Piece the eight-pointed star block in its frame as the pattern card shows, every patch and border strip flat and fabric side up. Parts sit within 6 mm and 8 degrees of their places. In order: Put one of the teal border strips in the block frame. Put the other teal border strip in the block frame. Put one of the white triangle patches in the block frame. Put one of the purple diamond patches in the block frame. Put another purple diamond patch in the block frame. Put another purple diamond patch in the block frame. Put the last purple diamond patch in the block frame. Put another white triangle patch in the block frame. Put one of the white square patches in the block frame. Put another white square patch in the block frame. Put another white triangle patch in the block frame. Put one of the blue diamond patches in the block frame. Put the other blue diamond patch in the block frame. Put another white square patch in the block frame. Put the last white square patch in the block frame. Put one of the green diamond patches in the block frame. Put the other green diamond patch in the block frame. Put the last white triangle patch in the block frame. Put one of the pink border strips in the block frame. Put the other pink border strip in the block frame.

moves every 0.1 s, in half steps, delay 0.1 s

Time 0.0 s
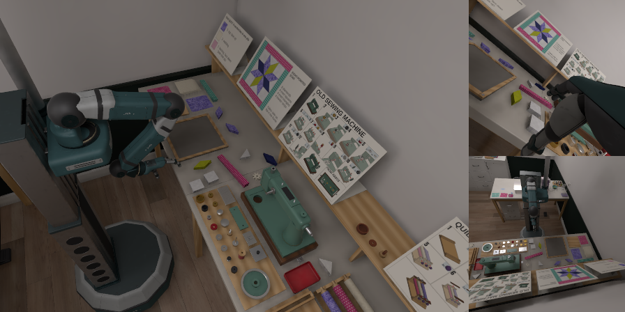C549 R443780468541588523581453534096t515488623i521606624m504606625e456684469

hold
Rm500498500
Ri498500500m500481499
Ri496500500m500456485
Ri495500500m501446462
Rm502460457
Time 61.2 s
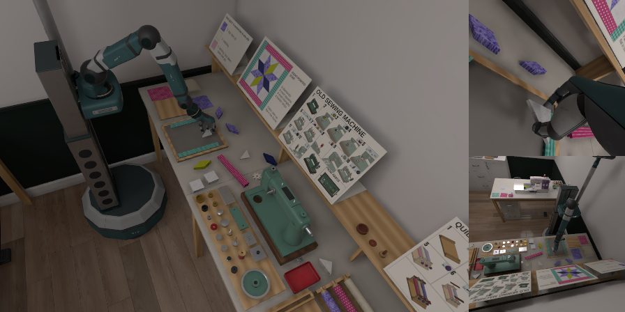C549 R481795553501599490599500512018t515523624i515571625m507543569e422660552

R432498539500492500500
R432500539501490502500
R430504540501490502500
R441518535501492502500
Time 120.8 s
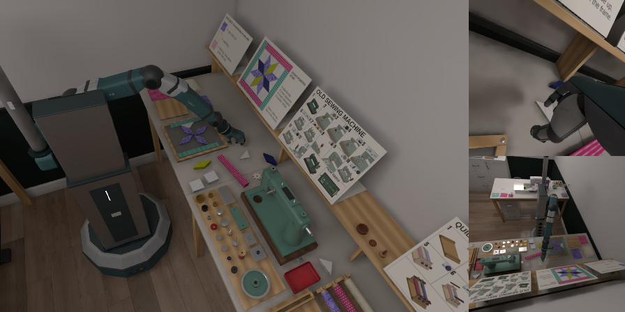C549 R529793527501599517600500490028t515517624i515576626m506544574e432685509

R573526468499506498500
R549548478
R522564490
R505558498
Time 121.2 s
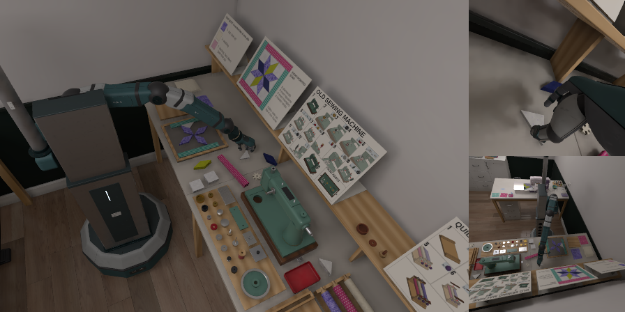C549 R540802522502599517599501488028t515517624i515576626m506544574e436702506

R502540499
R500520500
hold
hold
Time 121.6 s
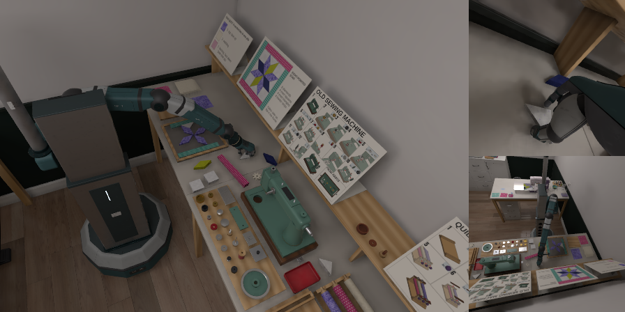C549 R540807522502599517599500488028t515517624i515576626m506544574e436708506

hold
R499502498
R500502496500502500500t500504500i500494500
hold
Rt500504500i500494500
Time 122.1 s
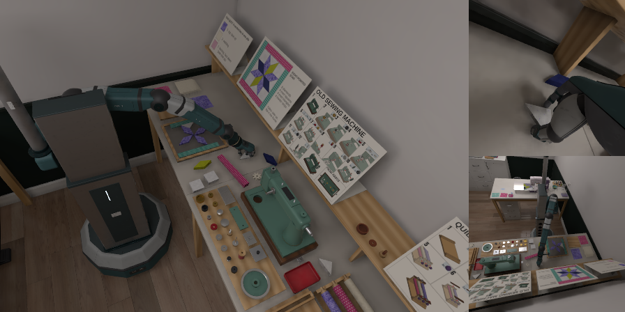C549 R540808522502598517599500487023t515520624i515572626m506544574e436708506

Rt500504500i500494500
Ri500494500
Rt499500500i500497499
Rt500503500i501496499m500500498
Rm500500497
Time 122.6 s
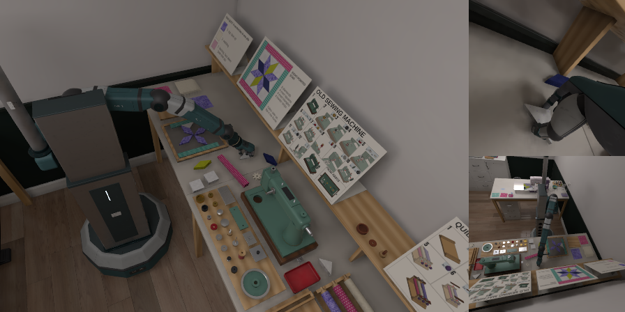C549 R540807522503598517599500487020t515520624i515569626m506544574e436708506

Rt500506499i500495499m500500497
R498498501500500500500t500505499m500500497
R498486501
R498468501
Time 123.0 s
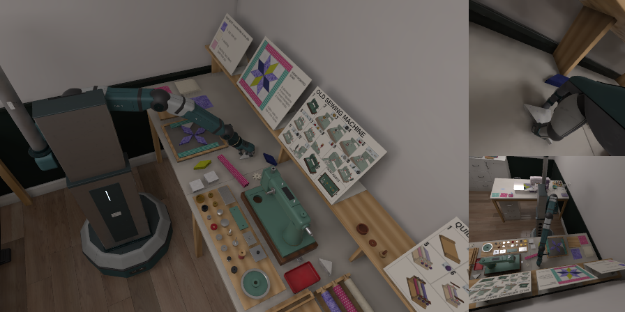C549 R540807522502599517599500487019t515521624i515568625m506544570e436706506

R492448506
R482438514500498500500
R463454530500494500500
R444478542499492503500
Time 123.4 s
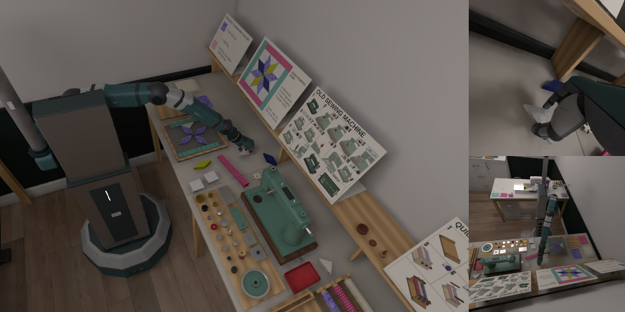C549 R537797524503598517599499488019t515521624i515568625m507544569e434693508

R434492549499490503500
R431494552500490500500
R430498550500490500500
R433502551501490502500
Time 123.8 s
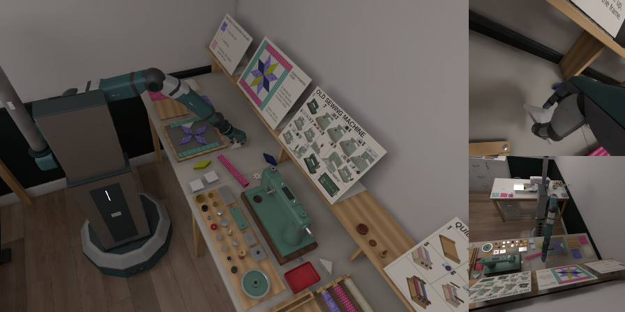C549 R523795534502599517600499495019t515521624i515568625m507544569e431681513

R433500551501490502500
R431498552501490502500
R433498551500488500500
R433500551500488500500
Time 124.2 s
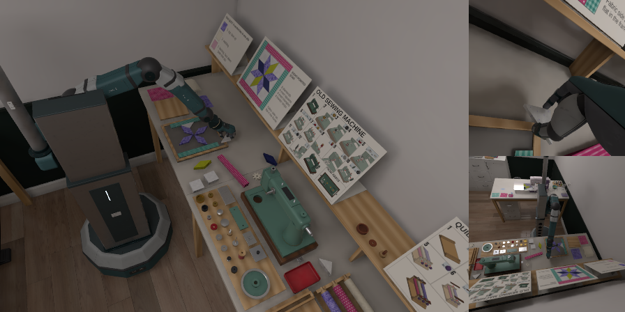C549 R509795544500598517600499502019t515521624i515568625m507544569e426674518

R432500554501488502500
R432498554501488502500
R434498553501486502500
R434500553500486500500
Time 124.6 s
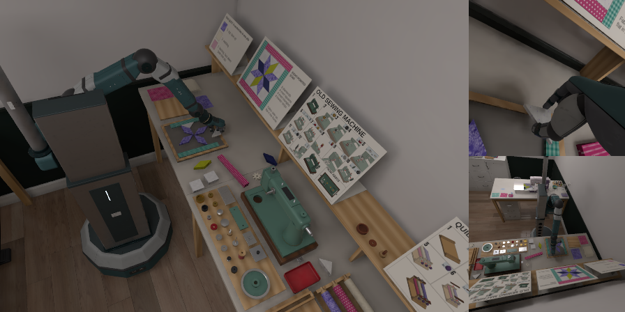C549 R495794555499598517599499511019t515521624i515568625m507544569e422669524

R434502553500486500500
R431502552501486502500
R431502552499486503500
R434500553500486500500
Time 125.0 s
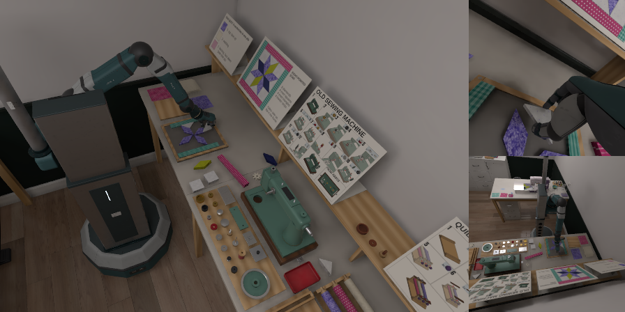C549 R482795565497599517598500521019t515521624i515568625m507544569e417666530

R432500554500484500500
R432500554500484500500
R432502554501484502500
R432502554501484502500
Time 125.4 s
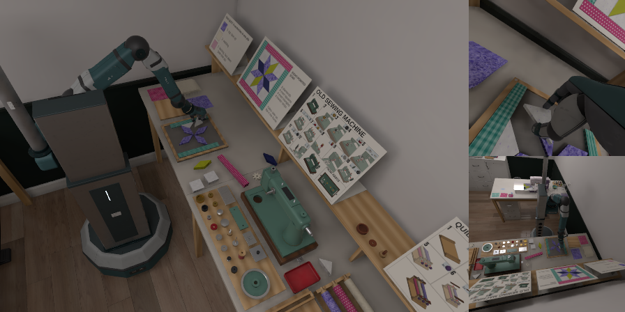C549 R468795575495599516595499532019t515521624i515568625m507544569e412663536

R429502553501484502500
R430500555500484500500
R432500554500482500500
R433500556500482500500
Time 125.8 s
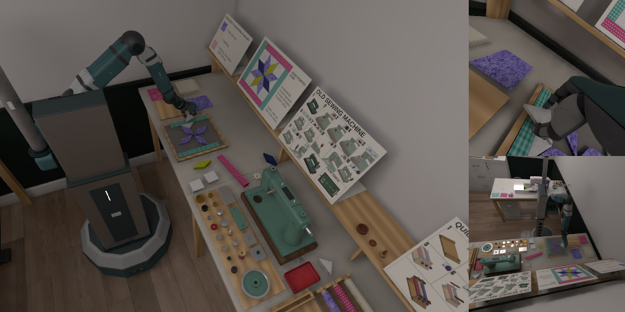C549 R454795586493599516590500543019t515521624i515568625m507544569e407662543

R431500557501482502500
R430498555501482502500
R429498553500482500500
R429498553500482500500
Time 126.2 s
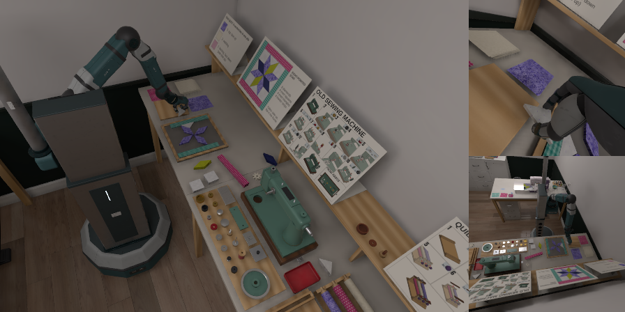C549 R440795597491599514584500554019t515521624i515568625m507544569e400661549

R429498553501482502500
R432496554501482502500
R435498551500482500500
R438500547500484500500
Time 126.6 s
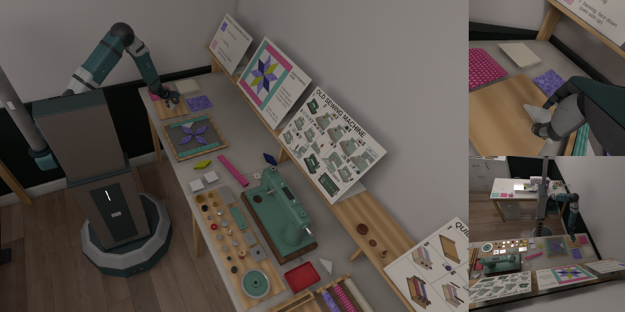C549 R426794608489599513576500565019t515521624i515568625m507544569e393661555

R451502537501488502500
R467502525501492502500
R481500513
hold
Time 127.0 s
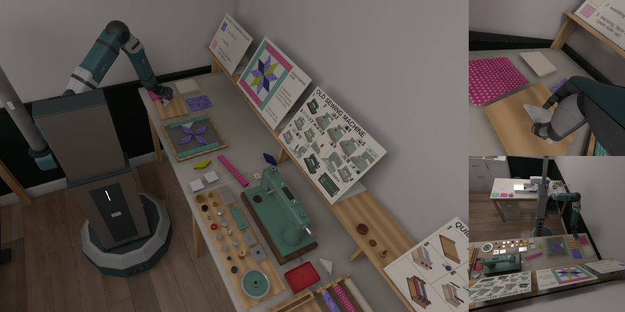C549 R418795614488599512571500570019t515522624i515568625m507544569e389661558

hold
hold
B499500500
B494500500
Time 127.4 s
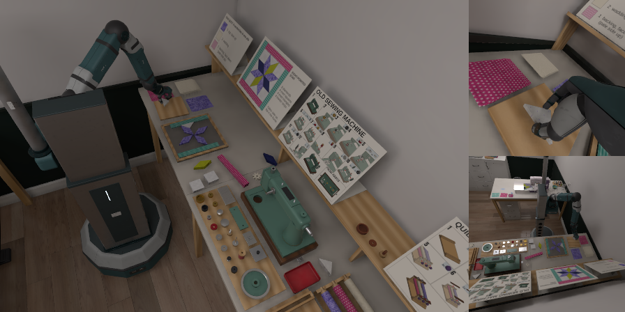C549 R417795614488598512571500571019t515522624i515568625m507544569e389661558

B484500501
B472500503
B460500506
B450499507
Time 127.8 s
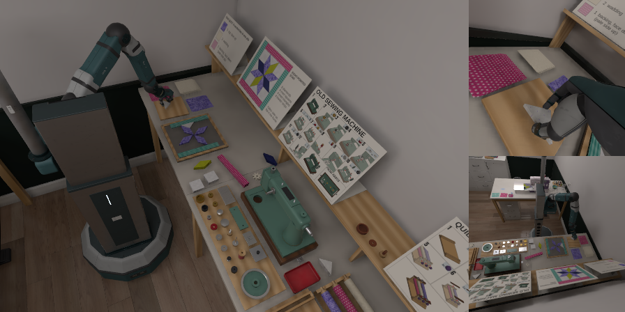C549 R421795605488599512571500571019t515522624i515568625m507544569e393661548

B442499508
B436499506
R502500499 B433499505
B432499505
